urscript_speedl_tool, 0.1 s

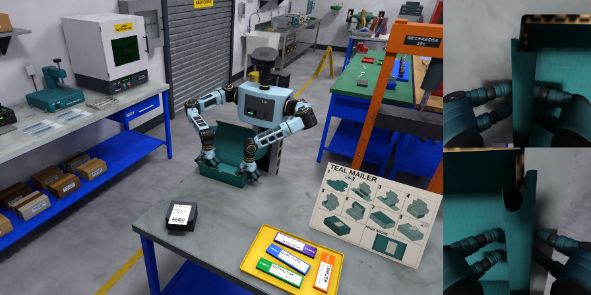R -61 949 1353, 1 100 -1, -88 1 47, 44, tips 19 -30 114, 19 30 114, -19 30 114, -19 -30 114. L 158 943 1236, 0 100 0, -88 0 47, 13, tips 19 15 109, 19 -15 109, -19 -15 109, -19 15 108. Base. Camera 950, 1 51 86, 100 -2 0

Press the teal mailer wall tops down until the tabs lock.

speedl(in_tool([0.000, 0.000, 0.000, 0.00, 0.00, 0.00]), a=5) # right
rq_move(153) # right
set_thumb([0.000, 0.000, 0.000]) # right
set_index([0.000, 0.000, 0.000]) # right
set_middle([0.000, 0.000, 0.000]) # right
set_ring([0.000, 0.000, 0.000]) # right
speedl(in_tool([0.002, -0.014, 0.023, 0.00, 0.00, 0.00]), a=5) # left
rq_move(224) # left
set_thumb([0.000, 0.000, 0.000]) # left
set_index([0.000, 0.000, 0.000]) # left
set_middle([0.000, 0.000, 0.000]) # left
set_ring([0.000, 0.000, 0.000]) # left
set_base([0.000, 0.000, 0.00])
